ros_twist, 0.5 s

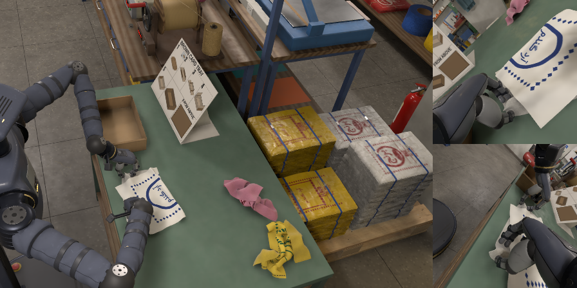R 418 -93 855, 1 2 -100, -1 100 2, 24, tips 15 22 124, 23 61 125, 6 62 125, -10 40 66, -21 39 60. L 457 123 855, 2 0 -100, -100 -3 -2, 23, tips 15 -24 124, 23 -62 125, 6 -62 125, -10 -40 66, -21 -39 60. Base. Camera 226 -1037 2270, 33 62 -72, 93 -36 11

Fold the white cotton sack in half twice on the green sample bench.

right_twist: {linear: {x: 0.000, y: 0.000, z: 0.000}, angular: {x: 0.00, y: 0.00, z: 0.00}}
right_gripper: {position: 0.009}
right_thumb: {thumb_x: 0.001, thumb_y: 0.012, thumb_z: 0.000}
right_index: {index_x: 0.000, index_y: -0.014, index_z: 0.001}
right_middle: {middle_x: 0.000, middle_y: -0.015, middle_z: 0.000}
right_ring: {ring_x: 0.000, ring_y: 0.000, ring_z: 0.000}
right_little: {little_x: 0.000, little_y: 0.000, little_z: 0.000}
left_twist: {linear: {x: 0.000, y: 0.000, z: -0.002}, angular: {x: 0.00, y: 0.00, z: 0.00}}
left_gripper: {position: 0.006}
left_thumb: {thumb_x: -0.001, thumb_y: -0.012, thumb_z: 0.000}
left_index: {index_x: 0.000, index_y: 0.016, index_z: 0.000}
left_middle: {middle_x: 0.000, middle_y: 0.015, middle_z: 0.000}
left_ring: {ring_x: 0.000, ring_y: 0.000, ring_z: 0.000}
left_little: {little_x: 0.000, little_y: 0.000, little_z: 0.000}
cmd_vel: {linear: {x: 0.000, y: 0.000}, angular: {z: 0.000}}
